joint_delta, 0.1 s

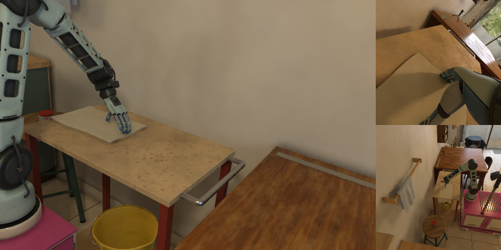R joints -16 8 -9 127 -36 55 121, 698 -94 817, 1 12 -99, 0 -99 -12, 81, tips 12 -16 100, 18 95 100, 4 98 102, -10 96 99, -24 93 82. Camera -99 -902 1304, 79 48 -38, 55 -83 10

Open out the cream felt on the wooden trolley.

R523498483505492477471500t500500500i500500501m499501500r500499500l500500500
